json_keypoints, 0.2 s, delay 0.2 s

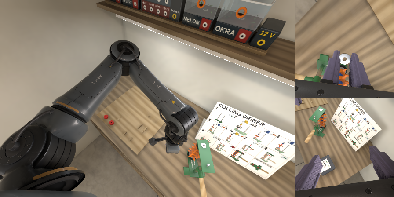R 542 -398 553, 30 66 -69, 94 -10 32, 94. L 384 161 206, 0 0 -100, 55 84 0, 21. Base. Camera 199 63 840, 32 52 -79, 85 -53 0
{"right": {"points": [506.1, -477.1, 635.1, 488.4, -392.2, 534.5, 595.9, -403.4, 570.6]}, "left": {"points": [384.0, 160.9, 325.7, 395.5, 178.2, 205.7, 372.9, 143.6, 205.6]}, "base": [0.0, 0.0, 0.000]}

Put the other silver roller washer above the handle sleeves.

{"right": {"points": [506.0, -477.2, 635.6, 488.4, -392.3, 535.0, 595.9, -403.5, 571.2]}, "left": {"points": [429.8, 107.5, 352.7, 438.3, 119.9, 232.7, 421.7, 94.5, 232.7]}, "base": [0.0, -0.1, 0.000]}
